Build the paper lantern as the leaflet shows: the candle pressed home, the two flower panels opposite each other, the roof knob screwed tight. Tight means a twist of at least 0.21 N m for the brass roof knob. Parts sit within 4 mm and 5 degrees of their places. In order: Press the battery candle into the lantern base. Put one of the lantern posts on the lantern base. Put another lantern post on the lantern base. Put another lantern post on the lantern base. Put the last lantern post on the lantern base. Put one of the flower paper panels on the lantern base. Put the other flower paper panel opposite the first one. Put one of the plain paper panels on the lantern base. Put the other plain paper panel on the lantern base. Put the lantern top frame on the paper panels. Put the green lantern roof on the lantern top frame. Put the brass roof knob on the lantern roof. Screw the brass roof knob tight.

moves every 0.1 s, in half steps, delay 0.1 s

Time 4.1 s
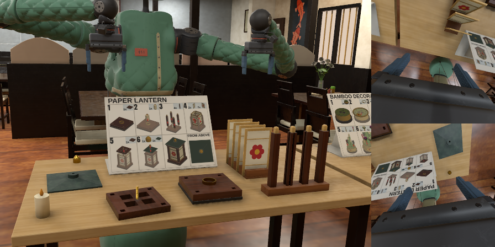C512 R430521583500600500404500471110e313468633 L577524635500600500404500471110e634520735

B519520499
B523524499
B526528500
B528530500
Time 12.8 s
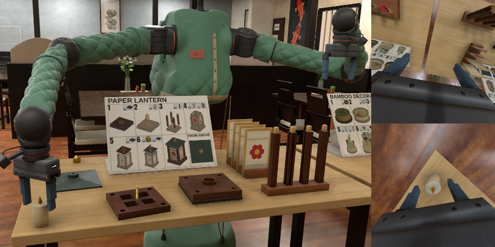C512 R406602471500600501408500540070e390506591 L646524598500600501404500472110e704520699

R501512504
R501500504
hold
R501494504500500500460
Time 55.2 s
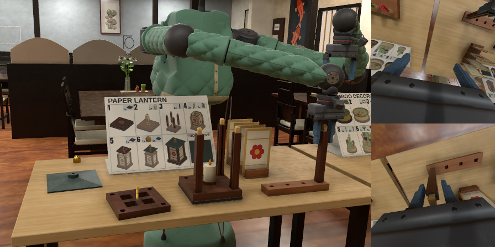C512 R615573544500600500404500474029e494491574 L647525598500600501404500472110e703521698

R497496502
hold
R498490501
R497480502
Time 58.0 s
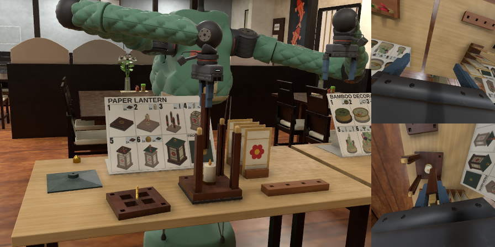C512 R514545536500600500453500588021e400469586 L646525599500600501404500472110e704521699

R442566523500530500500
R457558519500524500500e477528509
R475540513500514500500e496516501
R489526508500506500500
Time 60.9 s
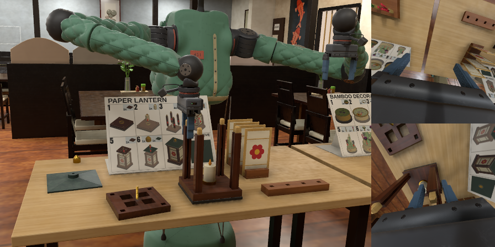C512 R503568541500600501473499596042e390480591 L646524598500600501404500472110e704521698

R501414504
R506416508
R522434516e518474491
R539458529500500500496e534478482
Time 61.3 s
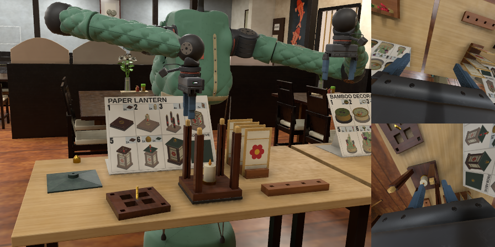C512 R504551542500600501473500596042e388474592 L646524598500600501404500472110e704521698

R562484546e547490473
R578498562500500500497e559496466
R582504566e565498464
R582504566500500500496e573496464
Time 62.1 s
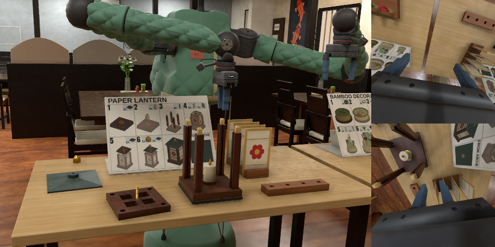C512 R536550564500600500473500596031e410469582 L647525598500600501404500472110e704521698

R586522558
R583522558500500500503
R578528554
R566530546
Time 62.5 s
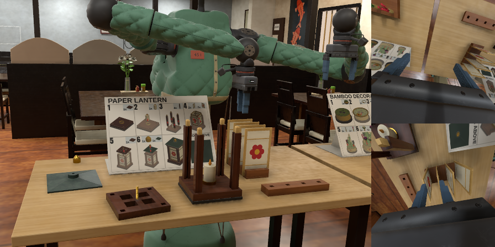C512 R554555576499600500473499596033e429469575 L647525598500600501404500472110e704521698

R548532534500500497496
R528530524e540520490
R508522511
R500514507
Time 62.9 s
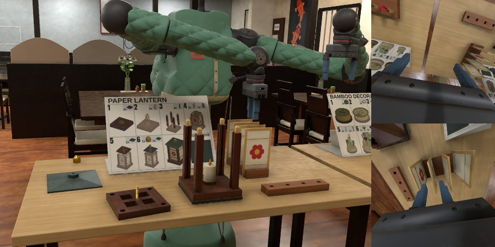C512 R564562582500600501473499596030e441473572 L647525598500600501404500472110e703521698

hold
R500500503
hold
hold
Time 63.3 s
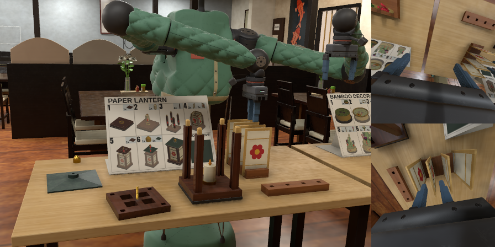C512 R564563583500600501473500596030e442474572 L646525599500600501404500472110e703521698

hold
hold
R494510502
R494528502
R493548500
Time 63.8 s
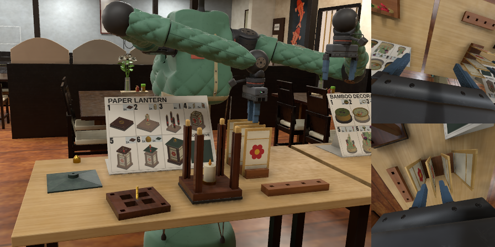C512 R564565583500600501473499596030e442474572 L647525599500600501404500472110e703521698

R492560499
R493556500
R496536501
R497516502
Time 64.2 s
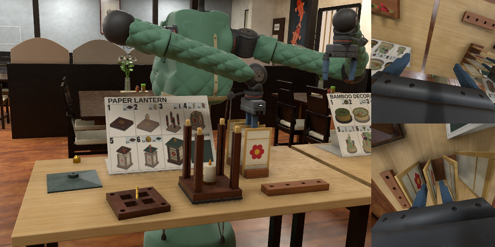C512 R563577582500600501473499596030e442481571 L647525598500600501404500472110e703521698

hold
hold
R497496500498500501470
hold
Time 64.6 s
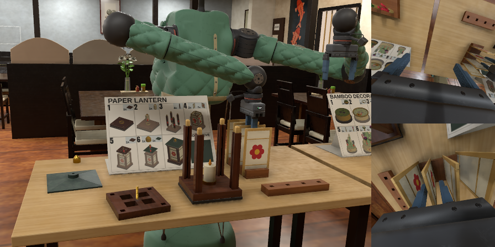C512 R563578583500600501473500596030e443483571 L647525599500600501404500472110e703521698

R498498501
hold
R498496501
R500486503
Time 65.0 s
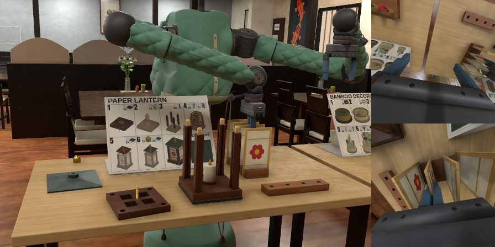C512 R563578582500600500473500596004e443482571 L647525598500600501404500472110e703521698

R500472503e510488500
R498452504e498478501
R495432504e492470503
R493410500e486462505
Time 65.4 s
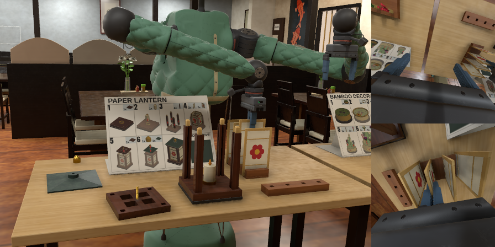C512 R563571583500600500473500596004e443479571 L647525598500600501404500472110e703521698

R491394492e486452508
R488388481e484452509
R484390475e483458510
R477394469e474460512
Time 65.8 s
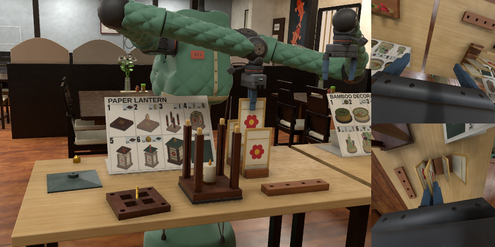C512 R561550580500600500473500596004e438468574 L647524599500600501404500472110e703521698

R471400464e475464513
R469402455e475466513
R469412451e478474511
R464414442e474478512
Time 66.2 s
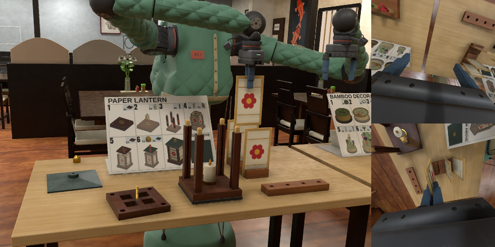C512 R556530571500600500473500596004e431459577 L646525598500600501404500472110e703521698

R455422436e472482513
R449440428e473494510
R446452418e475502506
R445472409500500500500e480510503
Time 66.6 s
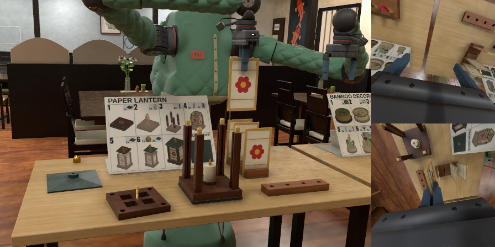C512 R547515557500600500473500596004e423454581 L647525599500600501404500472110e703521698

R444486405e487516500
R445502409e490522497
R445508409e496522495
R445512409
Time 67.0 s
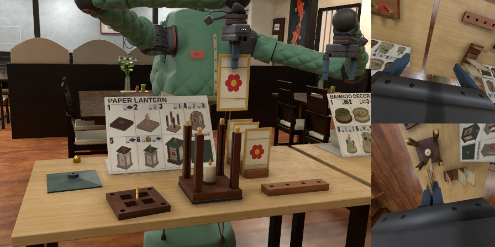C512 R536513537500600501473499596004e417456582 L647525598500600501404500472110e703521698

R447512412
R458512427
R471512447
R483512470
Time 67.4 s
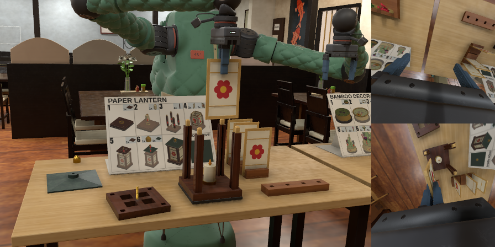C512 R526516519500600501473499596004e415460582 L646525598500600501404500472110e704520699

R492512489
R498508497
R499502498
R497500500
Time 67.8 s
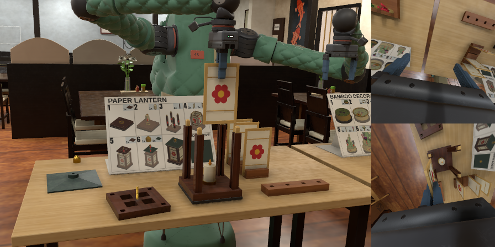C512 R525519516500600500473500596004e415461581 L646525599500600501404500472110e704520699

hold
R497498502
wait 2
R497504502
R496512501
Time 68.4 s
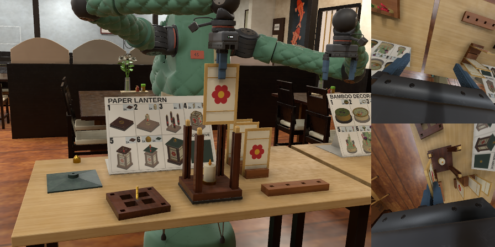C512 R525519516500600500473500596004e415462581 L646525598500600501404500472110e704521699

R496522501
R496524501
R496520501
R496512501e517506492
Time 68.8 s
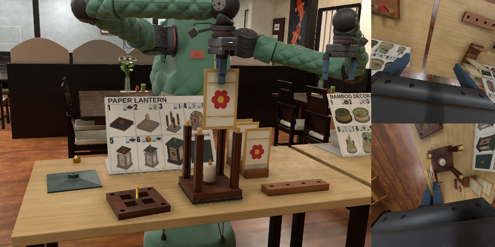C512 R525524516500600500473500596004e415464581 L647525598500600501404500472110e704521699

R497510502
R500508503
R498508501
R497506502
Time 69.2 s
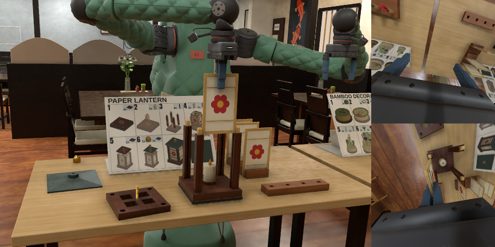C512 R525527516500600500473500596004e415464581 L647525599500600501404500472110e704521699

R497504502
hold
hold
hold
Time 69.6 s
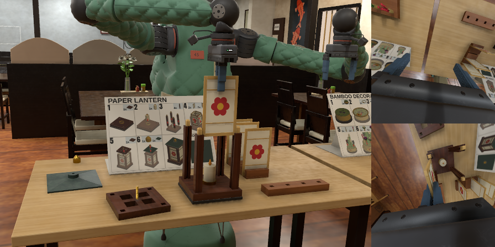C512 R525528516500600500473500596004e415465581 L646525598500600501404500472110e704521699

R497510502
R497526502
R497552502
R500570503
R500582503
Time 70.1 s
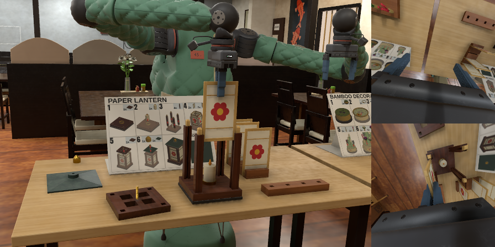C512 R525534516500600500473500596004e415467580 L647525599500600501404500472110e704521699

R500586503e518546487
R498588501e522544486
R498588501e526542485
R497578500
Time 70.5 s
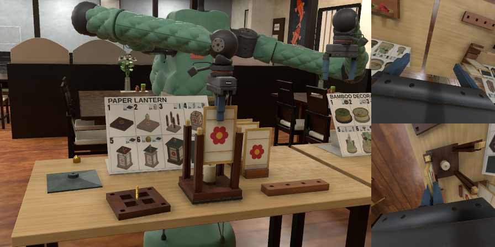C512 R525553516500600501473499596004e416475579 L647525598500600501404500472110e704520699

R497568500
R497550500
R497534502
R494522502
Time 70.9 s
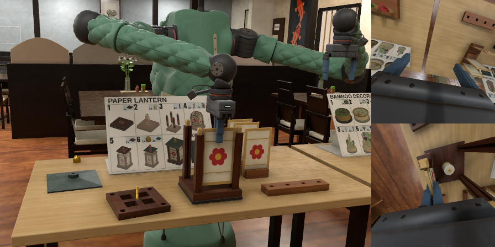C512 R525568516500600501473499596004e417482577 L647525598500600501404500472110e704521699

R494516502
R496508501
hold
hold
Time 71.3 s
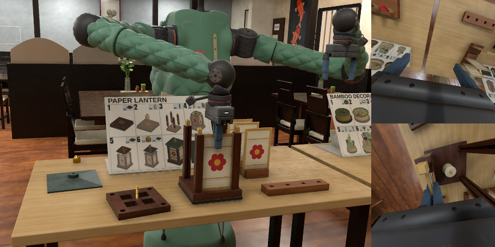C512 R524571516500600500473500596004e417484577 L646524599500600500404500472110e704520699

R498502501500500500526
hold
hold
hold
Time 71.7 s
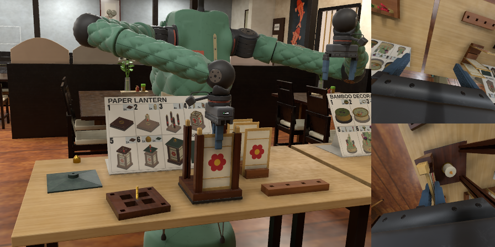C512 R524572516500600501473499596020e417484577 L647525598500600501404500472110e704521698

hold
R497484502
R497470502
R498446501
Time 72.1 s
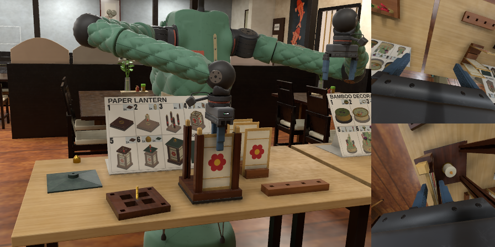C512 R524571516500600500473500596030e417484577 L647525598500600501404500472110e704521699

R502428503
R507418510
R512422523e518466497
R525444547e518474497
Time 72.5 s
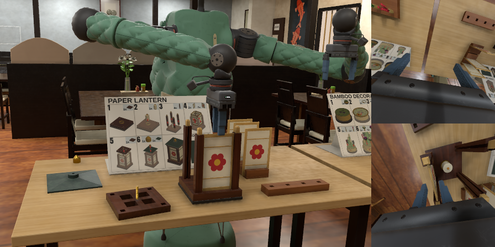C512 R525558516500600500473500596030e416478578 L646525598500600501404500472110e704521699

R536466565
R548488581
R558500584
R562512586
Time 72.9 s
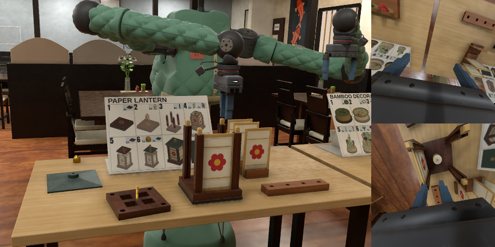C512 R533550528500600500473500596030e417473578 L647525599500600501404500472110e704521699

R562516586e548504484
R563516585
R565516581
R566516583
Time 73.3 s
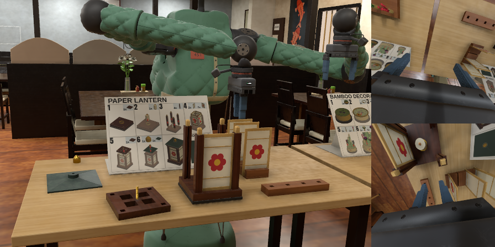C512 R546553546500600500473500596030e425473576 L647525598500600501404500472110e704521698

R564516587
R558514582
R548514569e563508488
R535520551
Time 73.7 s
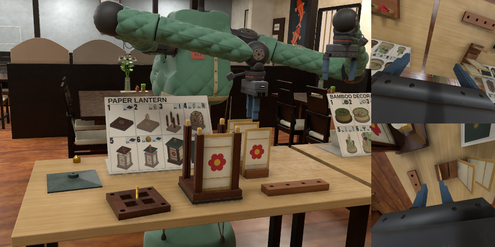C512 R560557563500600500473500596030e436474573 L647525598500600501404500472110e703521698

R522524533
R509522516
R502514506
R498506501
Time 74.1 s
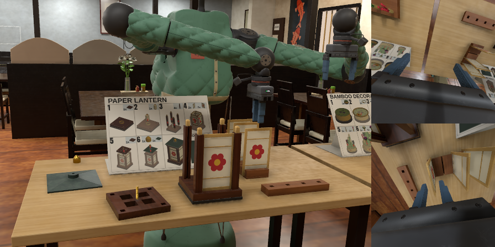C512 R566562571500600500473500596030e443476572 L647525598500600501404500472110e703521698

hold
hold
R497512502
R497528502
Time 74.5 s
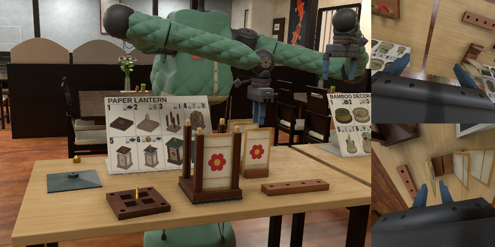C512 R566563571500600500473500596030e443476572 L647525598500600501404500472110e703521698

R497550502500502500500
R498562504
R498554504
R500534503
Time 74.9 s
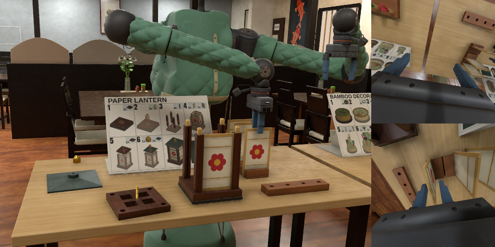C512 R566573571500600501474499596030e444482571 L647525598500600501404500472110e703521698

R498512501
hold
hold
R498498501500500500470
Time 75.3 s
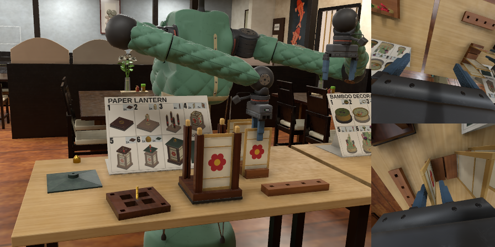C512 R566578571500600500474500596030e445485571 L647525598500600501404500472110e703521698

R498498501
hold
hold
hold
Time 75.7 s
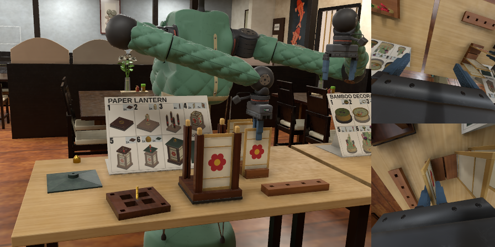C512 R566578571500600500474500596004e445485571 L647525598500600501404500472110e703521698

hold
R497492502
R497480502e507492500
R498464501
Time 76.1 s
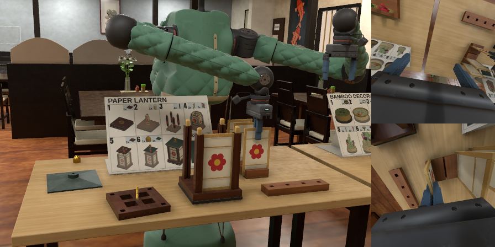C512 R566578571500600500474500596004e445485571 L647525598500600501404500472110e703521698

R501444502
R494424499
R485410494
R466404485
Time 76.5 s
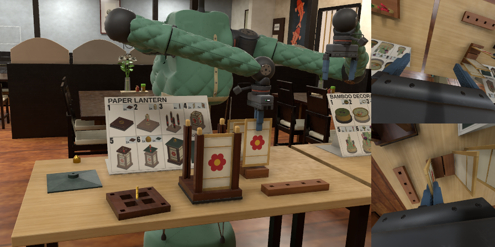C512 R566567571500600500474500596004e444478571 L647525598500600501404500472110e703521698

R445410479e450464513
R429416475e440462517
R428424474
R429428475
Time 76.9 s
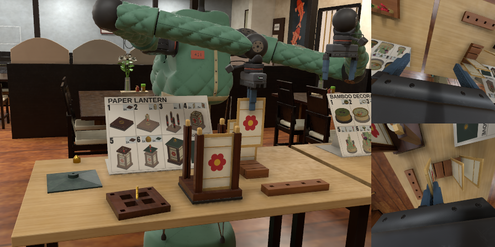C512 R556549566501600500474500596004e431469575 L646524598500600501404500472110e703520698

R428424476
R425424476
R423424477
R424426474e445480526
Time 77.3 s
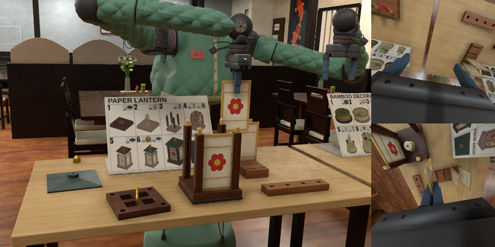C512 R542533561501600500474500596004e416463580 L647525598500600501404500472110e704521698

R427426472500498500500e452478526
R429434465e459486523
R433452457e466498518
R441474451e476506511
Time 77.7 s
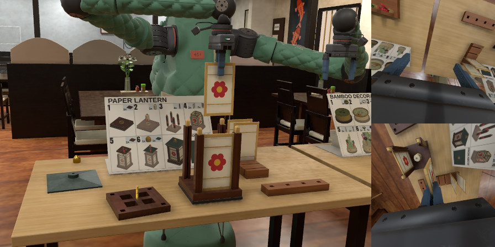C512 R526519555501600500473500596004e403459587 L646524599500600500404500472110e704521698

R453494453
R471506467
R484512482
R494510495
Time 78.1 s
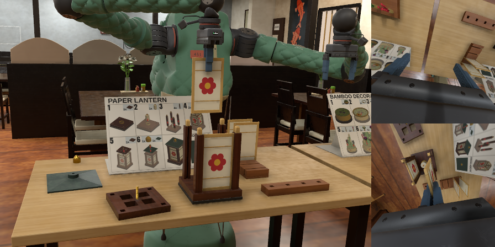C512 R517517545500600501473499596004e398460590 L646525598500600501404500472110e704520699

R498506501
hold
R500498503
hold
